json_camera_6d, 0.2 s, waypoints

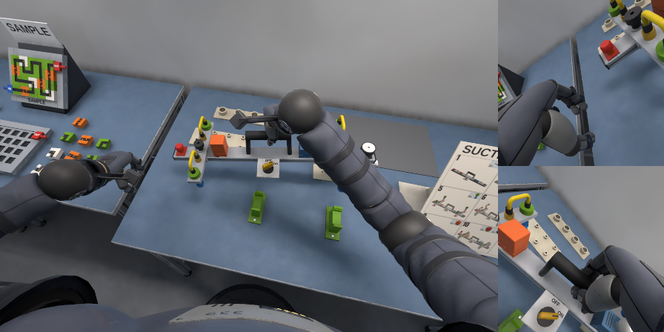R 57 -69 611, 0 55 84, -13 -83 54, 0, tips 18 40 122, 18 58 125, 4 51 124, -12 51 121, -27 57 109. L -306 39 635, 1 53 85, 1 85 -53, 38, tips 15 -20 124, 24 -74 126, 6 -73 125, -10 -40 66, -21 -39 59. Base. Head 6 57. Camera 690, 0 -54 -84
{"right": {"position": [0.057, -0.069, 0.611], "rotation": [-0.992, 0.107, -0.068, -0.127, -0.831, 0.542], "gripper": 0.000, "thumb": [0.018, 0.040, 0.122], "index": [0.018, 0.058, 0.125], "middle": [0.004, 0.051, 0.124], "ring": [-0.012, 0.051, 0.121], "little": [-0.027, 0.057, 0.109]}, "left": {"position": [-0.306, 0.039, 0.635], "rotation": [1.000, -0.015, 0.001, 0.014, 0.847, -0.531], "gripper": 0.038, "thumb": [0.015, -0.020, 0.124], "index": [0.024, -0.074, 0.126], "middle": [0.006, -0.073, 0.125], "ring": [-0.010, -0.040, 0.066], "little": [-0.021, -0.039, 0.059]}, "base": [0.000, 0.000, 0.000], "head": [0.103, 0.994]}

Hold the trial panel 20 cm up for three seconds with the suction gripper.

{"right": {"position": [0.057, -0.071, 0.605], "rotation": [-0.991, 0.110, -0.071, -0.130, -0.833, 0.538], "gripper": 0.000, "thumb": [0.017, 0.069, 0.107], "index": [0.020, 0.036, 0.115], "middle": [0.004, 0.045, 0.120], "ring": [-0.012, 0.047, 0.119], "little": [-0.027, 0.055, 0.108]}, "left": {"position": [-0.306, 0.040, 0.633], "rotation": [1.000, -0.015, 0.001, 0.013, 0.848, -0.529], "gripper": 0.038, "thumb": [0.015, -0.020, 0.124], "index": [0.024, -0.074, 0.126], "middle": [0.006, -0.073, 0.126], "ring": [-0.010, -0.040, 0.066], "little": [-0.021, -0.039, 0.059]}, "base": [0.000, 0.000, 0.000], "head": [0.102, 0.993]}
